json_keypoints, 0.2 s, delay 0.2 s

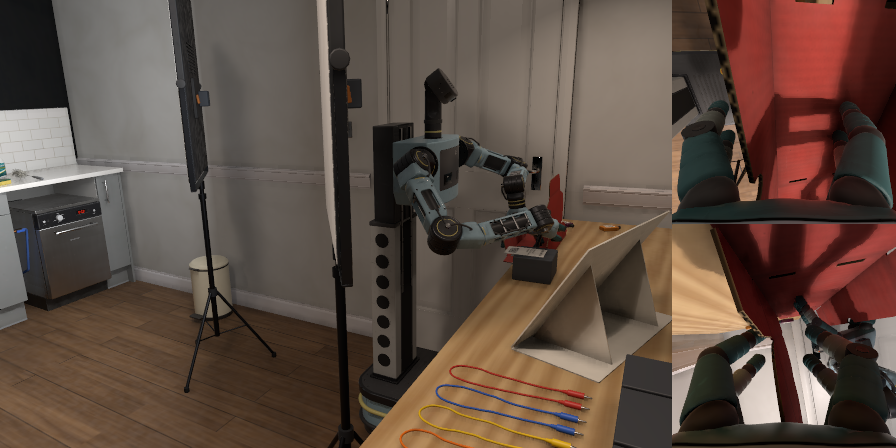R 452 32 900, -3 90 -43, -99 4 16, 37, tips 19 -24 130, 19 30 131, -19 30 131, -19 -30 131. L 350 134 822, 18 -1 -98, 98 -2 18, 112, tips 18 66 131, 19 -66 131, -19 -66 131, -19 66 131. Base. Camera 742 -1769 1392, -52 82 -25, 85 53 -4
{"right": {"points": [456.1, -76.5, 951.0, 480.6, 30.8, 895.1, 424.0, 33.1, 904.3], "thumb": [18.8, -23.7, 130.2], "index": [18.6, 29.9, 130.8], "middle": [-18.6, 29.9, 130.8], "ring": [-18.6, -30.0, 131.0]}, "left": {"points": [329.0, 134.5, 940.2, 415.2, 131.9, 834.0, 285.7, 135.1, 810.4], "thumb": [18.3, 66.1, 131.0], "index": [18.6, -65.9, 131.2], "middle": [-18.6, -65.8, 130.7], "ring": [-18.6, 66.2, 131.3]}, "base": [0.0, 0.0, 0.000]}

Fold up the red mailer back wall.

{"right": {"points": [480.4, -74.3, 945.9, 507.2, 30.6, 885.3, 447.3, 37.2, 902.9], "thumb": [18.8, -28.4, 130.7], "index": [18.6, 30.2, 130.9], "middle": [-18.6, 30.2, 130.8], "ring": [-18.6, -30.4, 131.4]}, "left": {"points": [333.7, 134.7, 933.5, 409.8, 132.5, 822.9, 290.4, 135.7, 806.4], "thumb": [18.0, 61.5, 133.2], "index": [18.6, -65.8, 130.7], "middle": [-18.6, -65.7, 130.7], "ring": [-18.6, 59.5, 133.8]}, "base": [-0.1, -0.2, 0.000]}
